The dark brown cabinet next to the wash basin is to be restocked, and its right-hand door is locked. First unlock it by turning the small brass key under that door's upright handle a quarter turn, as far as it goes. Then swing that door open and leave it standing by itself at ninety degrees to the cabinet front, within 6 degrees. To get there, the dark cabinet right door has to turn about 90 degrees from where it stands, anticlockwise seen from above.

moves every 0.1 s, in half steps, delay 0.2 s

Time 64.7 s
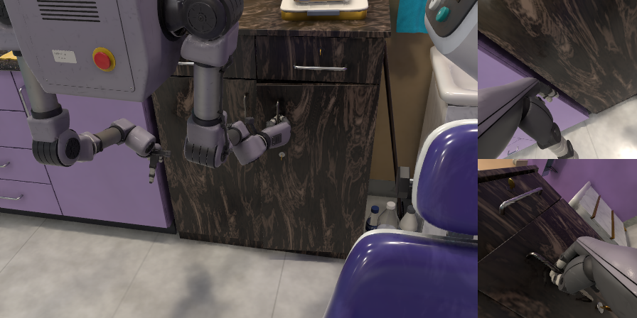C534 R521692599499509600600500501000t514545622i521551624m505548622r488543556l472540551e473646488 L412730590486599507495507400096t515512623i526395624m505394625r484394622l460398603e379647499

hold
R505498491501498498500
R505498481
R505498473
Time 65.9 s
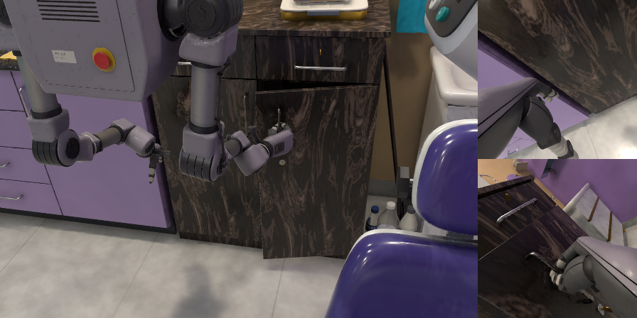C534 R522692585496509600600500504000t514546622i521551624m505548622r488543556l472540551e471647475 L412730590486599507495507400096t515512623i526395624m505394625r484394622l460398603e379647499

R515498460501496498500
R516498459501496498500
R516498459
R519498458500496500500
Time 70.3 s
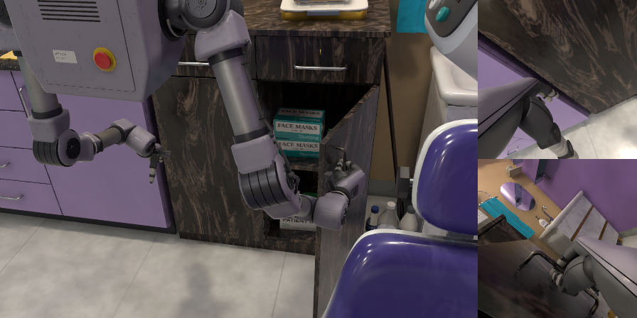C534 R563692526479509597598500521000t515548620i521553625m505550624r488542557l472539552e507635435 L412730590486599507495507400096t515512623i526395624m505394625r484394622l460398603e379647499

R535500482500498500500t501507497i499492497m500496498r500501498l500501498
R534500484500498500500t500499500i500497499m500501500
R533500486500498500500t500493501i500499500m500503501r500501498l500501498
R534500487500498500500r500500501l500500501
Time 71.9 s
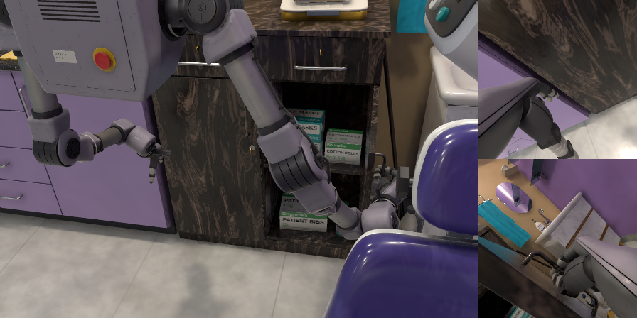C534 R587692517473509596596500527000t515544620i521554626m505552624r488543555l472540551e522634447 L412730590486599507495507400096t515512623i526395624m505394625r484394622l460398603e379647499

R508500499t500493502i500499501m500499501r501497511l501497509
R506500499t500496501i500499500
R506500499t501497502i500498500m500498500
R506500499
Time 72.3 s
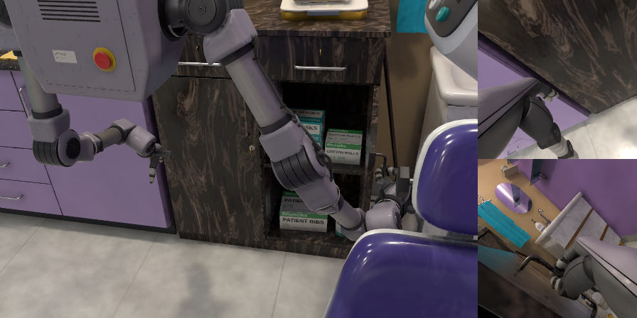C534 R589692517473509596596500527001t514538622i521554626m505553626r489541562l473538556e523634449 L412730590486599507495507400096t515512623i526395624m505394625r484394622l460398603e379647499

Rm500499499
Rt501504498i499494498m500495498
Rt503520491i499487494m500488493r500500497l500500498
Rt505533483i498481490m500483489l500500497
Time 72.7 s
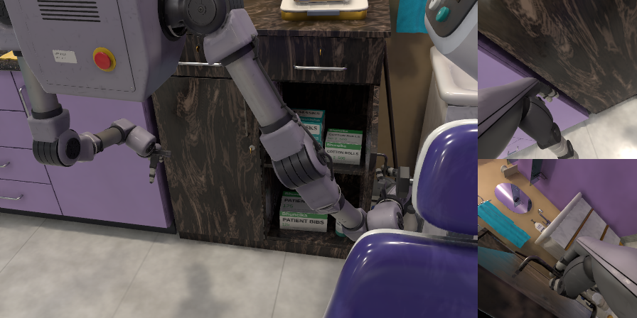C534 R589692517473509596596500527000t515537623i521551626m505551625r489540566l473537560e524634450 L413730590486599507495507400096t515512623i526395624m505394625r484394622l460398603e379647499

Rt505533481i498481490m500484489l500500498
Rt503522489i499489494m500493495
Rt501502498i500505500m500507500r500500502l500500502
Rt500487503i501511501m500517504r500500503
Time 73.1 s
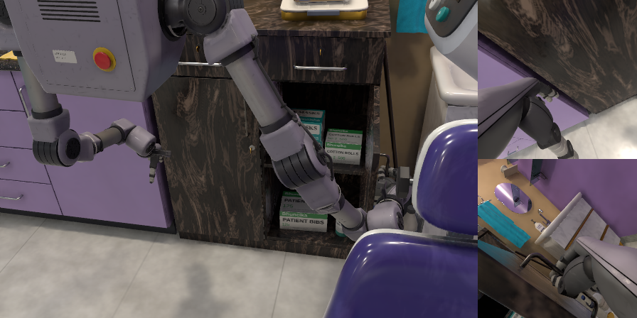C534 R589692517473509596596500527000t515544621i521550625m505545622r489540563l473537557e524634450 L413730590486599507495507400096t515512623i526395624m505394625r484394622l460398603e379647499

Rt499485503i501514501m500516503l500500502
hold
Ri500505501
Rt500498501i500501500
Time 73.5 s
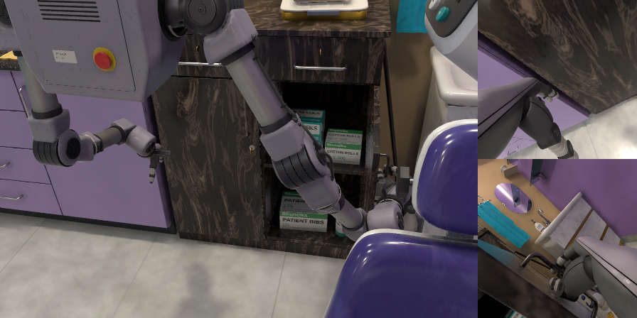C534 R590692517473509596596500527016t514532623i522563626m505562625r489540566l473537559e524634450 L413730590486599507495507400096t515512623i526395624m505394625r484394622l460398603e379647499

Rt501499501i500501500m500502500
R500500497m500501500
R499500494i500501500
R499500492
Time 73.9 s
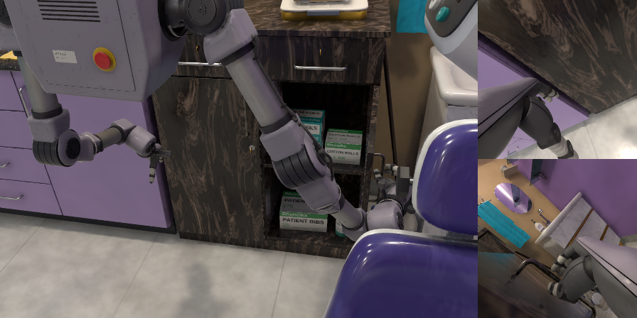C534 R589692517473509596596500527021t515529624i522565626m505564625r489540566l473537559e524634450 L413730590486599507495507400096t515512623i526395624m505394625r484394622l460398603e379647499

R500500490t500501500i500499499
R502500488
R500498487
R501498486
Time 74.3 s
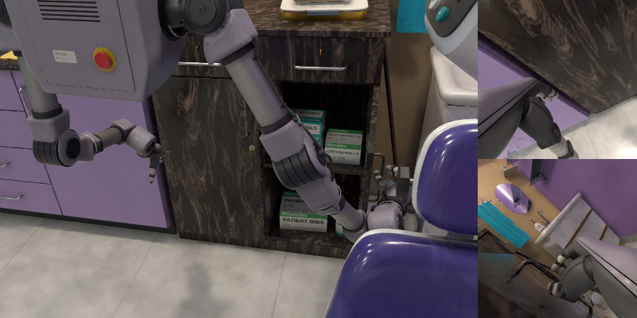C534 R589692515473509596596500527020t515529624i522564625m505564625r489540566l473537559e524634449 L412730590486599507495507400096t515512623i526395624m505394625r484394622l460398603e379647499

R502500481t500499500i500501500m500501500
R504502480
R503500477i500501500
R506500471500502500500
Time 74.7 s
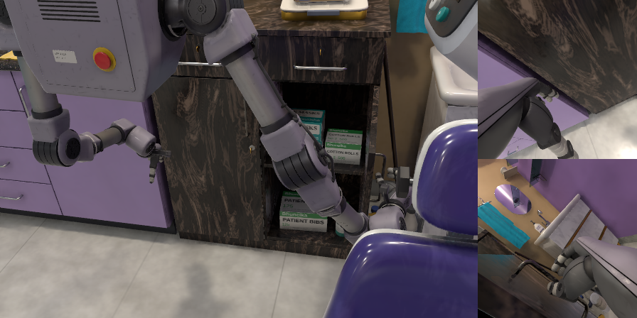C534 R590692511473509596596500527021t515529624i522565625m505565625r489540566l473537559e524634448 L413730590486599507495507400096t515512623i526395624m505394625r484394622l460398603e379647499

R507502467500506500500t500498500i500502500m500502500
R515502476500512500500t500497500i500503500m500503500
R521500487500516500500t500499500i500502500m500502500
R530500491500518500500t500496500i500504500m500504500
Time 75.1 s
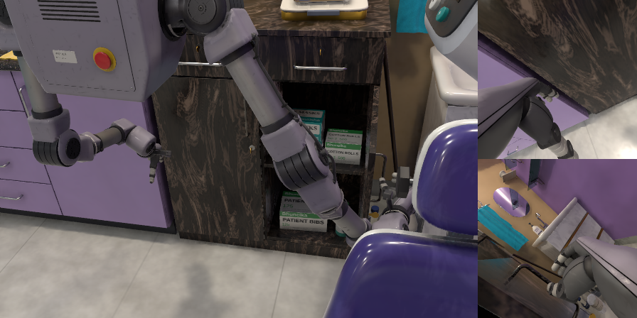C534 R592692505478509597597500522025t515527624i522566625m505567626r489540566l473537559e524633446 L413730589486599507495507400096t515512623i526395624m505394625r484394622l460398603e379647499

R536502491500522500500t500499500i500501500m500501500
R540502486500526500500t500495500i500504500m500504500
R542502483500528500500t500499500i500501500m500501500
R545502480500528500500t500496500i500504500m500504500
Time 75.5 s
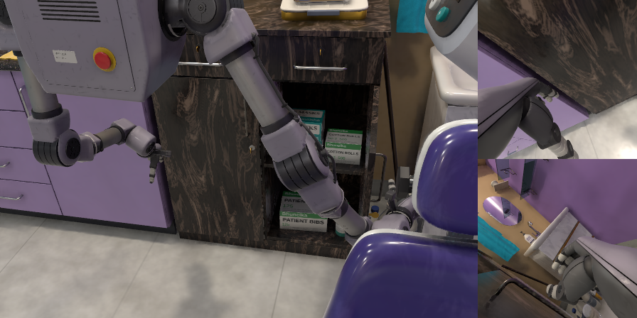C534 R600692503493509599600500507030t515524624i522569625m505569626r489540566l473537559e524632446 L413730590486599507495507400096t515512623i526395624m505394625r484394622l460398603e379647499

R545500480500528500500t500499500i500501500m500501500
R546504479500530500500t500496500i500504500m500504500
R543508479500530500500t500499500i500501500m500501500
R538508479500530500500t501496500i500504500m500504500
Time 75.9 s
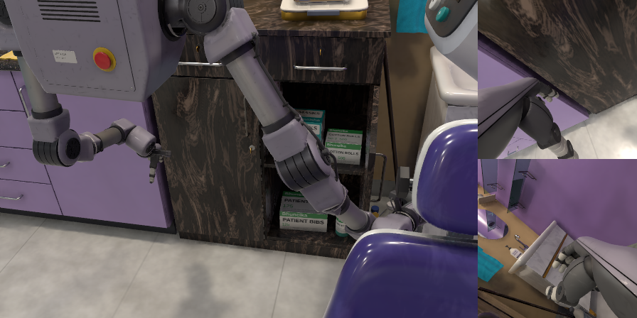C534 R610693498513509599599500487036t514521624i523572625m505573626r489540566l473537559e525632446 L413730590486599507495507400096t515512623i526395624m505394625r484394622l460398603e379647499

R535508480500528500500t501499500i500501500m500501500
R532508480500526500500t500495500i500504500m500504500
R528508485500524500500t500499500i500501500m500501500
R524506486500520500500t500495500i500504500m500504500
